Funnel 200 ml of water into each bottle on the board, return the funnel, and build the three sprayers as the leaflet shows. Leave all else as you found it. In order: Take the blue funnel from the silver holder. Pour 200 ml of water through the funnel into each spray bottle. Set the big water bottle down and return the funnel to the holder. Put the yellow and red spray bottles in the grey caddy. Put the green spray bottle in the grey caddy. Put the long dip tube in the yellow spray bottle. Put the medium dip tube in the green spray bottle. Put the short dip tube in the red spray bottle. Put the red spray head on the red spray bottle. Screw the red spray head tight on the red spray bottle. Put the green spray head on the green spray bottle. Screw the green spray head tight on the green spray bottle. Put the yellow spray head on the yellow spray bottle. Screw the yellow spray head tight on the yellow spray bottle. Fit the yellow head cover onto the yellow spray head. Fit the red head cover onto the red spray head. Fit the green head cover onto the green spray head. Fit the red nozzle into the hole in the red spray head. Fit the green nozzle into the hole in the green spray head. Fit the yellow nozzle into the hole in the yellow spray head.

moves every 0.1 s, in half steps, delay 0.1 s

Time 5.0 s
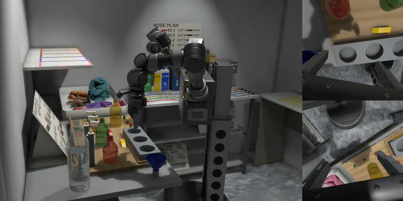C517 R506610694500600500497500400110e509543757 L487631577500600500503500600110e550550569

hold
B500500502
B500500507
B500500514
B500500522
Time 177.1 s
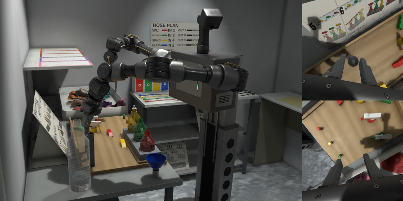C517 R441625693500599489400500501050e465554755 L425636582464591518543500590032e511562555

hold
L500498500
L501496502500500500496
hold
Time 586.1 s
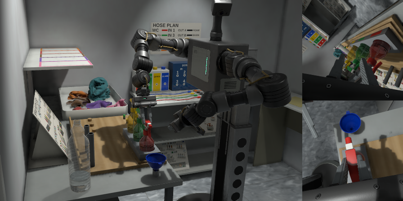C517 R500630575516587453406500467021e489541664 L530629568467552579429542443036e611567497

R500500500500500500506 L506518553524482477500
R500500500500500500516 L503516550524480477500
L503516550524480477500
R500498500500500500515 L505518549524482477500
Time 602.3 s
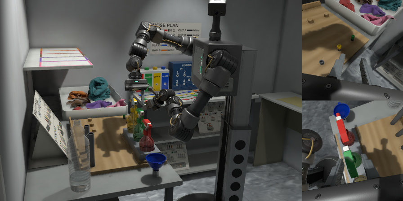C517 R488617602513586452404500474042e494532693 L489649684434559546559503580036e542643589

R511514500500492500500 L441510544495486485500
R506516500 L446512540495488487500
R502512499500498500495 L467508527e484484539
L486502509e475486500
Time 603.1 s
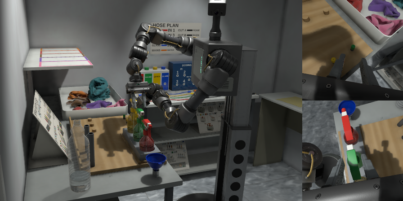C517 R490620602516587453406500467040e494534692 L475652694437569536550500587036e538639607

R502520499500500500507 L465522527499496496500e490486531
R499520498 L469528521
R501518497 L475526513
R501512496 L482520509
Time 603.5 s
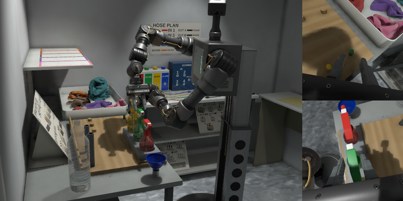C517 R490624602516587453406500467037e493536691 L469656699438571534548500588036e536637613

R501508497 L489512506
R500504500500500500503 L493508505
R501502502
R501500502500500500496
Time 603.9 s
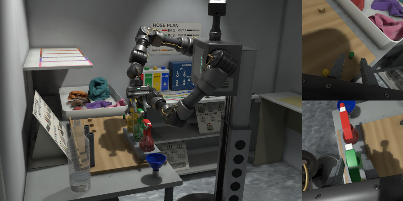C517 R491626601516587453406500467040e493537691 L466659700438571534548500588036e536636614

hold
hold
L500500500
hold
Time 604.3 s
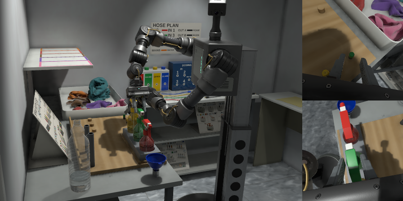C517 R491626601516587453406500467036e493537691 L466660700438570534548500588036e536636614

hold
hold
R500500500500500500464
hold
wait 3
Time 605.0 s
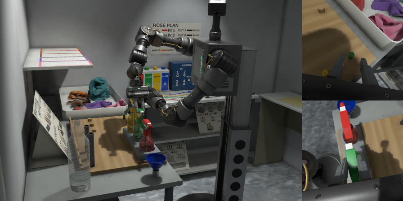C517 R491626601516587453406500467021e493537691 L466659700438570534548500588036e536636615

hold
hold
hold
hold
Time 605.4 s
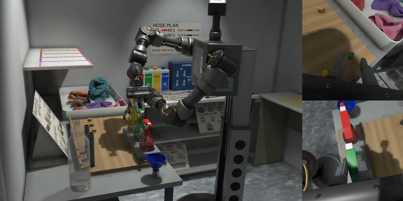C517 R491626601516587453406500467021e493537691 L466659700438570534548500588036e536636615

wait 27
L498502501
L496504501500500500503
L492508503
L489512504500500500497e492494503
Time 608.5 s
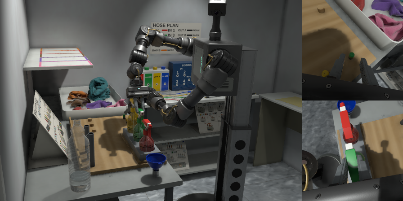C517 R491626601516587453406500467021e493537691 L465660700438570534548500588036e536636615

L487514505e488490502
L485516505500500500493e486490503
L485518505e487490505
L487518507e487490505
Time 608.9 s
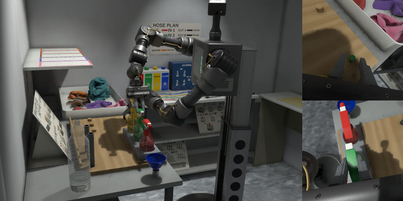C517 R491626601516587453406500467021e493537691 L462663701438571534548500588032e534634615

L487516507
L489514506
L491510505
L495506504497500499503e491494503
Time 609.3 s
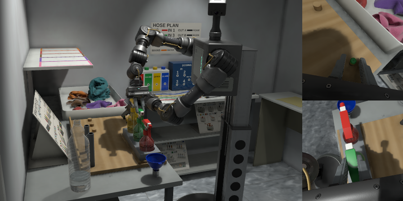C517 R491626601516587453406500467021e493537691 L460666703438570534548500588032e532633616

Le492494501
L498500501500500500500
L500500500500500500496
L499500498500500500500
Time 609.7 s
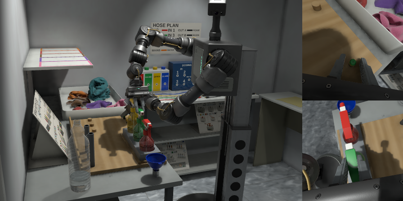C517 R491626601516587453406500467021e493538691 L459667703438571533548500588035e531632617

L500500500
hold
hold
hold
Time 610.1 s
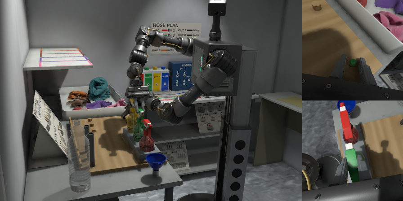C517 R491626601516587453406500467021e493538691 L459667703438571533548500588030e531632617

L502500499500500500470
hold
hold
hold
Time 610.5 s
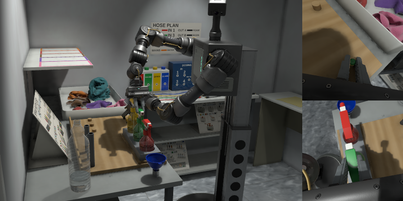C517 R491626601516587453406500467021e493538691 L459667703438571534548500588013e531632617

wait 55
L499500498
L497498499
L497494499
L497488499
L499482498
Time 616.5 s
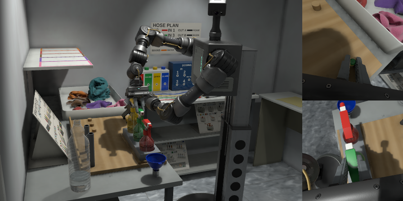C517 R491626601516587453406500467021e493538691 L459667703438571534548500588013e531632617

L499480498
L501480497501500502500
L506478498501502502500
L516478497503504503500
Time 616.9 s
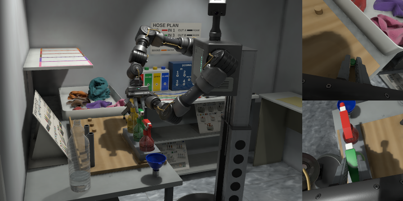C517 R491626601516587453406500467021e493538691 L459663703438571534548500588013e531632617

L523478494506506506500
L536480487508510512500
L547478483510514516500
L560480479512516517500
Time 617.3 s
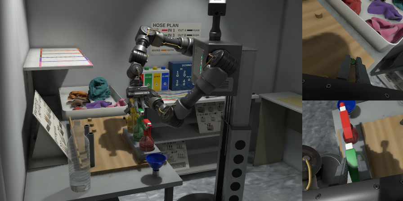C517 R491626601516587453406500467021e493538691 L465658701436565540553500585013e532634611

L567480474513518519500
L572480468514520521500
L570478465511522524500
L566478458507520525500e502496415
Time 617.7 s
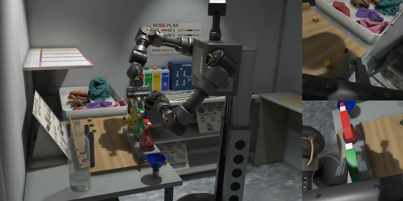C517 R491626601516587453406500467021e493538691 L480653694434551555565501576013e535638590

L560478453503520527500
L555480447499518528500
L551480442497518529500
L550480438494518530500
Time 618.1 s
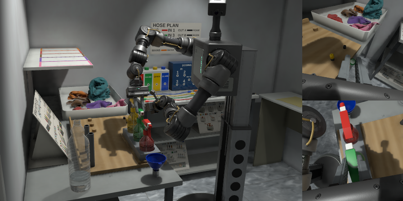C517 R491626601516587453406500467021e493537691 L491650685434540563572512568013e536637577

L548482437492518531500
L546484439490516531500
L544486440490516531500e539494429
L541490441488514532500e536490432
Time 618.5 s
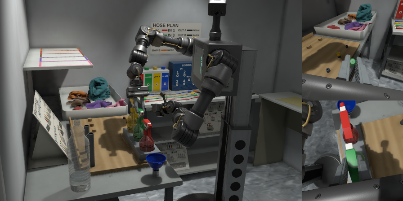C517 R491626601516587453406500467021e493537691 L501646672435530569575532557013e543637562

L535492443486512533500
L530492447486512533500
L524494449483510531500
L523498450482508532500
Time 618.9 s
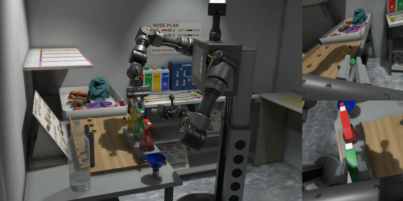C517 R491626601516587453406500467021e493538691 L508644661435522573571554546013e551635549

L521500450480508533500
L519500451480508533500
L518500449480508533500
L520500448480508533500e525470451
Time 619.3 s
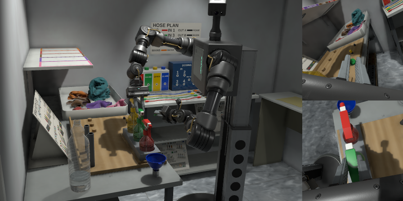C517 R491626601516587453406500467021e493538691 L512644651435518573558574533013e557631538

L522498448480508533500e525466451
L520498448480506533500e528464452
L521498450482508532500e529464456
L521498450480508533500e527464457
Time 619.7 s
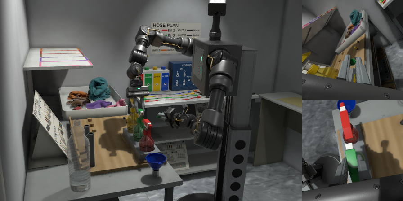C517 R491626601516587453406500467021e493537691 L517644640435514574541589519013e563625528

L521498452480508533500e526462459
L519496453479508531500
L517496458482510528500
L512498473488506519500
